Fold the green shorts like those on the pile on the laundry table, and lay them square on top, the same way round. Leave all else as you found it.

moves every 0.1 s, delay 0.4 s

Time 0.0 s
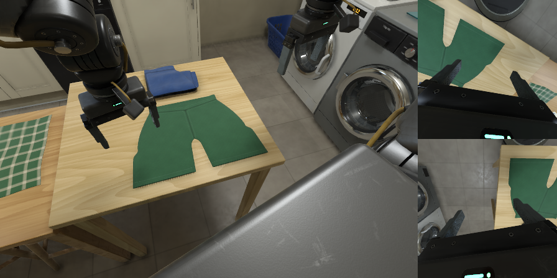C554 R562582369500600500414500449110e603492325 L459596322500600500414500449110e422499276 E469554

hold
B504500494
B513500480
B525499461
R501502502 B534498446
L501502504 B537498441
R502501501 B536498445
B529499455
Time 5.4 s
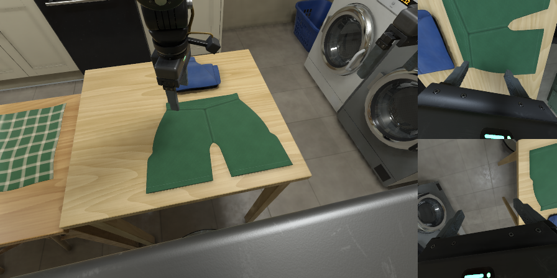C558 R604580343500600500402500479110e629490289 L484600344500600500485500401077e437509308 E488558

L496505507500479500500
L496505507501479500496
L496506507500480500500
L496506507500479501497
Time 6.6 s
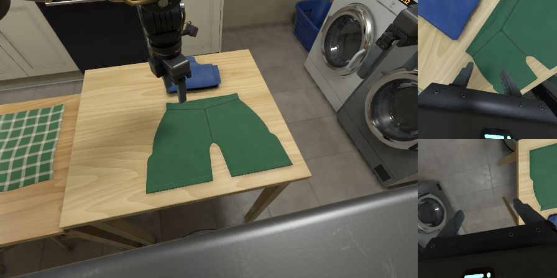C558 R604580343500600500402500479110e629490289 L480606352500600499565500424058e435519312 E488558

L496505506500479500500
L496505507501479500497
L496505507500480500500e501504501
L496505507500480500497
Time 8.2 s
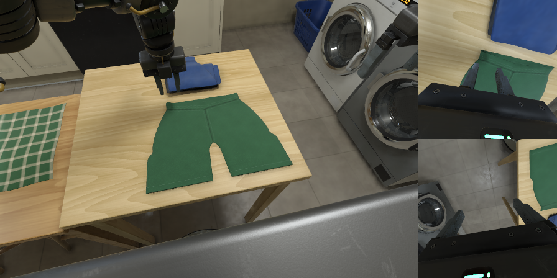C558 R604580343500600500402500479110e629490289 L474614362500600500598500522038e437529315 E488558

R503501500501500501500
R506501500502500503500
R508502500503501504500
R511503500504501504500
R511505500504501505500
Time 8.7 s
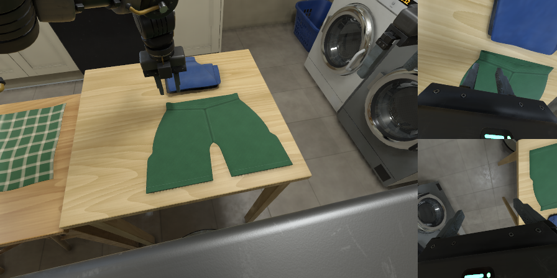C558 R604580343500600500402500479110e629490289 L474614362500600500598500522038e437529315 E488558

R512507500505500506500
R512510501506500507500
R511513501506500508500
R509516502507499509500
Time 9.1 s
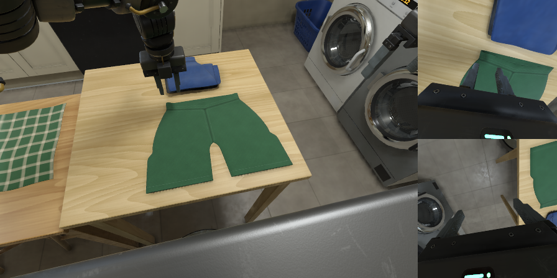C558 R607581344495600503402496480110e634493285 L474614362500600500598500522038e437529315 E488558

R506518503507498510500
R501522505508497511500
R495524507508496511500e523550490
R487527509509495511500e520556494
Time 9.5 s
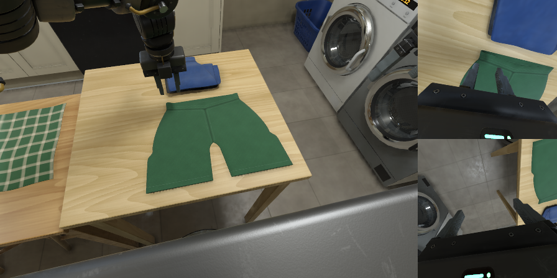C558 R611585344486598511403488479110e643503279 L474614362500600500598500522038e437529315 E488558

R479528513509493512500e515560501
R470528516510491512500e510562506
R459527519510489512500e504564514
R448524520510487512500e497564521
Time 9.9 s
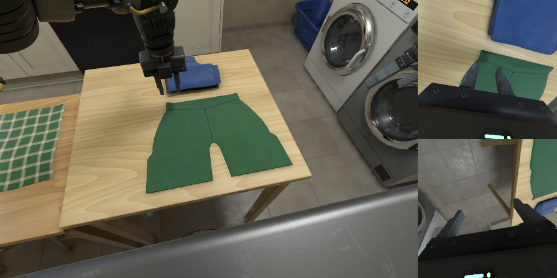C558 R612593346471594520406477474110e653520273 L474614362500600500598500522038e437529315 E488558

R437521519510484512500e489563530
R424514518511481512500e481558538
R414509513511478511500e474551543
R406502506511474511500e466544549
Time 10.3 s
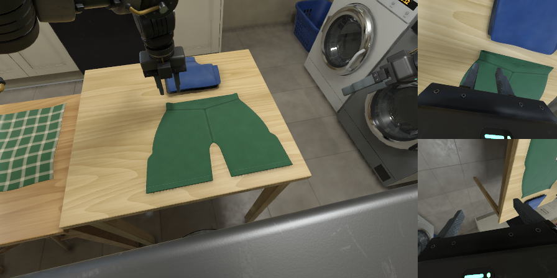C558 R601604352454584527415466459110e657544276 L474614362500600500598500522038e437529315 E488558

R400494499512471510500e458537554
R397487490513468509500e451528557
R396481482514466508500e444518559
R398477473515465506500e439508558
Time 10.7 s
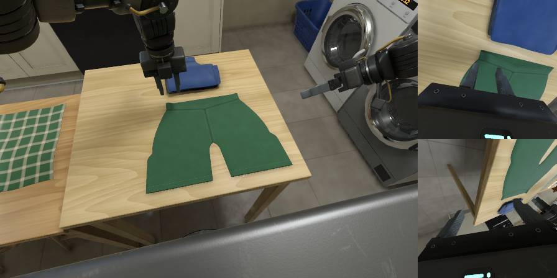C558 R573611358434572523435461435110e650567289 L474615362500600500598500522038e437529315 E488558

R403474465517464504500e434496557
R410473459518463503500e431486553
R419474454519463502500e429477547
R428477449520464500500e427469541
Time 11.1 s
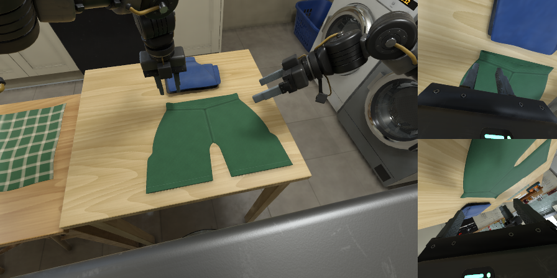C558 R533607355420560503473469409110e632579312 L474614362500600500598500522038e437529315 E488558

R437481447521465498500e426462534
R448485447522466497500e429456526
R457490448522466495500e430452517
R466495450522467494500e431450510
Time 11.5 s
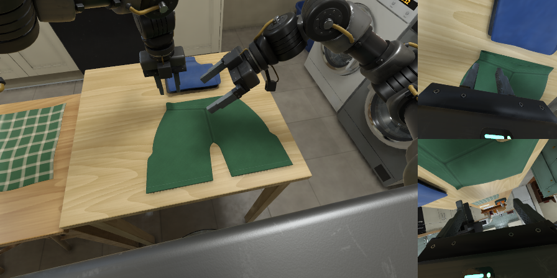C558 R494596338424560474529495404110e597572337 L474614362500600500598500522038e437529315 E488558

R474501455521470493500e436451503
R481504460520472492500e439452496
R487507465520473491500e441452490
R492509471519475491500e447455486
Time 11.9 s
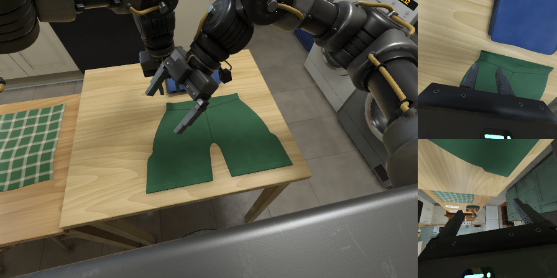C558 R475591320440571463565516426110e576558344 L474615362500600500598500522038e437529315 E488558

R497511477518477491500e452460482
R500511482517479491500e457463480
R502510487516481491500e460467478
R503510491515484491500e464472478
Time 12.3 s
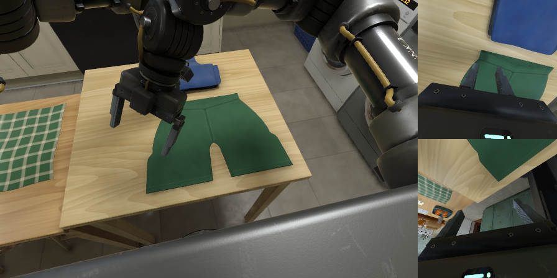C558 R467592303463586466590524463110e551539343 L474614362500600500598500522038e437529315 E488558

R504509495513486491500e469476479
R505508497511488492500e474479480
R505506499510490494500e479483482
R504505500508492495500e483488485
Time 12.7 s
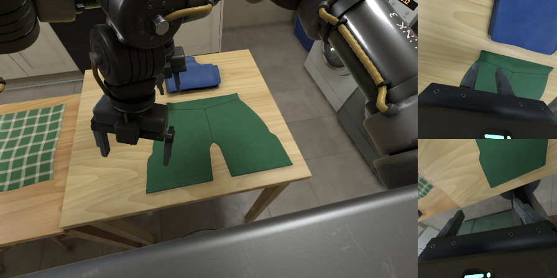C558 R466597296483596480598517496110e534525335 L474614362500600500598500522038e437529315 E488558

R503503500506494496500e487491488
R502502500504496497500
R501501500
hold
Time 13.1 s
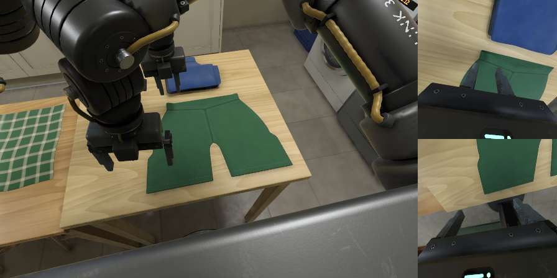C558 R468600295496600494599505515110e523516328 L474615362500600500598500522038e437529315 E488558

hold
R500509501500500500488e497498497 L500505500
R499519501500500500476e494500496 L499510500
R498524500e492505497 L499513500
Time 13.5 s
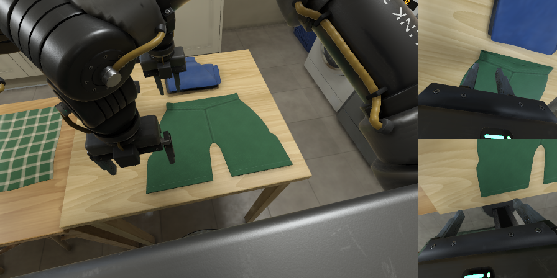C558 R469601295500600500598500522110e520514324 L474614362500600500598500522038e437529315 E488558

R498524499500500500468e492512500 L500513501
R498523500 L501513501
R499524500500500500485 L501513500
R499524500 L500513500
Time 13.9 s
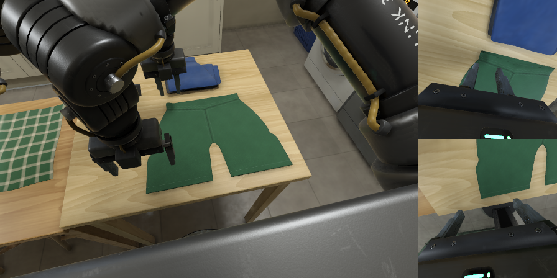C558 R469605295500600500598500522106e518514324 L474616362500600500598500522038e437530315 E488558

R500525499500500500488 L500513500
R500525500 L500513500
R499525500500500500488 L500513500
R499525500 L500512501
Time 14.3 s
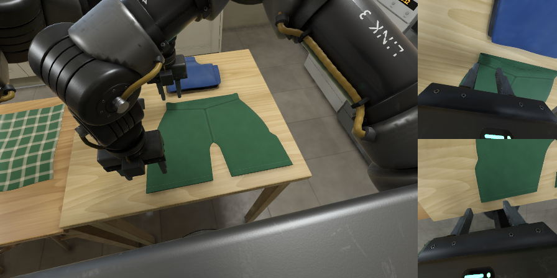C558 R468614295500600500598500522062e515519324 L474621362500600500598500522038e437533316 E488558

R498522499 L500511501
R499514499 L500508500
R500506499
hold
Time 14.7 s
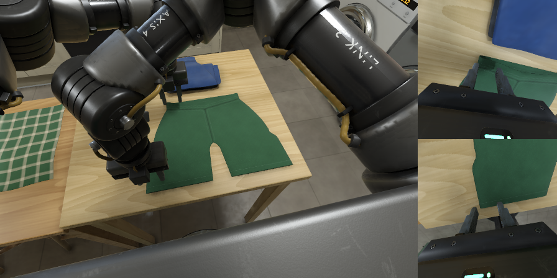C558 R468624295500600500598500521038e513527325 L474627362500600500598500522038e437537316 E488558

L500499500
hold
hold
hold
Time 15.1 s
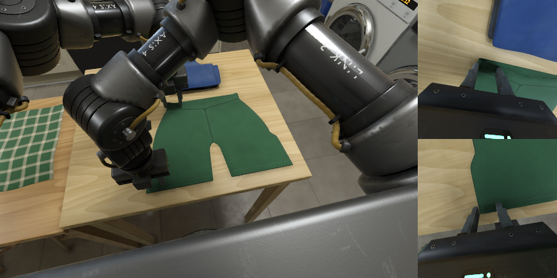C558 R467630294500600500598500522038e511531325 L474630362500600500598500522038e438539317 E488558

R500500500 L500501500
R500501500 L500502500
R500503500 L500503500
R500503500 L500503500
R500503500 L500503500
R500502500 L500503500
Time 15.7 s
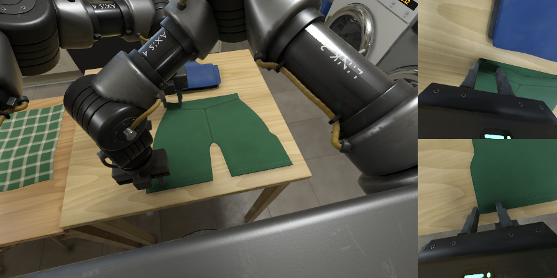C558 R467630295500600500598500522038e511531325 L474630362500600500598500522038e438539317 E488558

R500503499 L501503500
R500503499 L501504500
R500503500 L500504499
R500502500 L499503499
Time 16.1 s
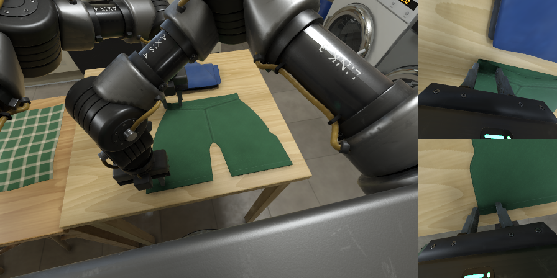C558 R467631295500600500598500522038e511532325 L474631362500600500598500522038e438540317 E488558

R500502500 L500503500
R500503500 L500503500
R500503500
R500503500 L500503500
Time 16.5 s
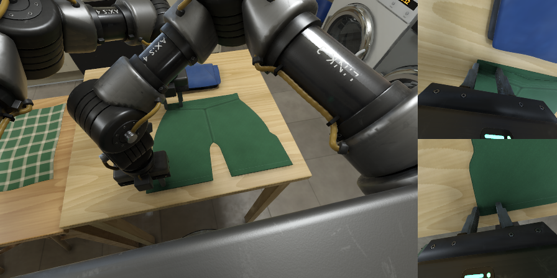C558 R467632295500600500598500522038e511533325 L474632363500600500598500522038e438541317 E488558

hold
hold
hold
R501503500500500500496 L500503500499500501496
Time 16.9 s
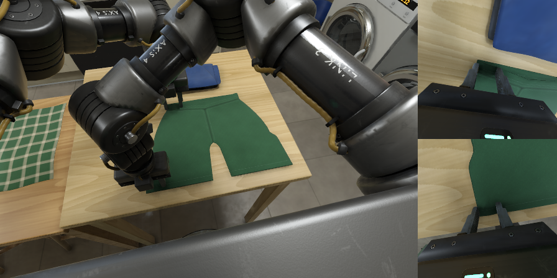C558 R467633295500600500598500521038e511534326 L474633363501600500598499522038e438541317 E488558

R502502500 L501503500
R502502501500500501493 L502503500500500500496
R502502501 L503503500500500500500
R502503501500500500496 L502503500500500500496
R503503501500500500500 L503503500
R503502501500500500496 L503503501499500500496
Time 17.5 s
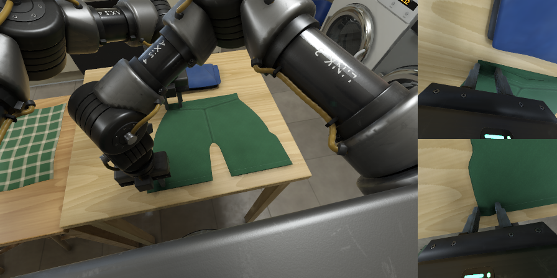C558 R467633295501600500598499521034e511534325 L474633363500600500598500522034e439541317 E488558

R504502501 L503503501
R503502501500500500496 L503503501500500500496
R504503501 L503503500
R503503501500500500496 L503503500500500500496
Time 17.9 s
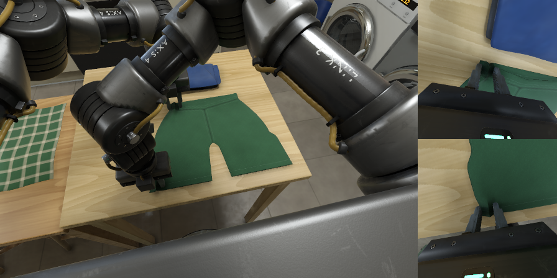C558 R468633295501600500598499522023e512534326 L475633363500600500598500522023e440542317 E488558

R504502501 L504503501
R503502501500500500496 L504503501500500500496
R503503502
R503503501500500500497 L503503501500500500497
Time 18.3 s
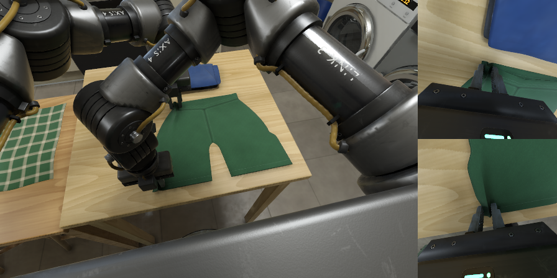C558 R469633295500600501598500522018e512534326 L476633363500600500598500522018e440542317 E488558

R504502501 L503503501
R503503501 L503503501
R503503501 L502503501500500500495
L502503501
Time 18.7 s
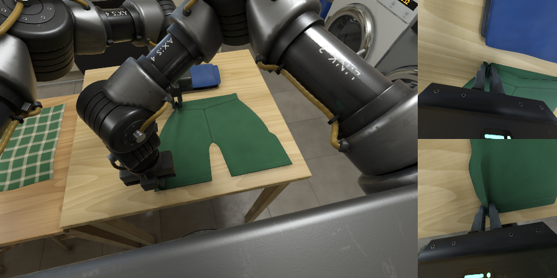C558 R470633295500600501598500522011e513534327 L477633363500600500598500522011e441542317 E488558

R502502501
hold
hold
R501503501
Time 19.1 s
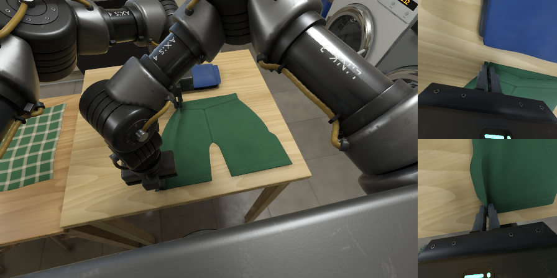C558 R471633296500600501598500522007e513534327 L478633364500600500598500522004e443542317 E488558

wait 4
R502502501
R502498502 L502501501
R502493502499500500500 L502499501
R502487501 L502495501500501500500
R503482500500500500495 L502491500
R504478500 L503488500
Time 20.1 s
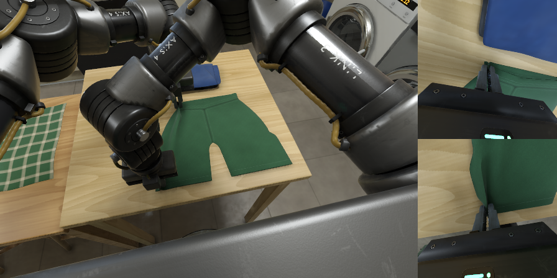C558 R471633296500600501598500522007e514534328 L478633364500600500598500522004e443542317 E488558

R507475501 L504487500
R509473502 L505486502
R512473503 L506486502
R514473503 L507487502
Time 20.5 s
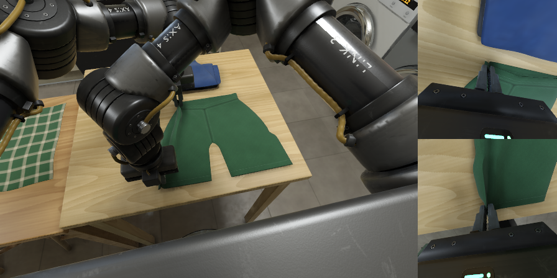C558 R472627296500600500598500521004e515530328 L478630363500600500598500521004e443541317 E488558

R516474503 L508487502
R518475504 L509488502
R521477505 L511489502
R523479506e526481504 L512490503
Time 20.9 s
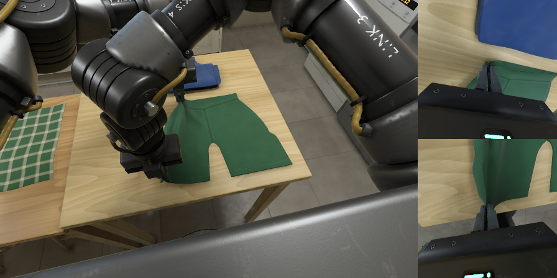C558 R476617297500600500598500522004e520522328 L480625364500600500598500521004e445538316 E488558

R524482506e528482504 L513490503
R525484505 L513490503
R525486505 L513492502
R523488505 L512493502
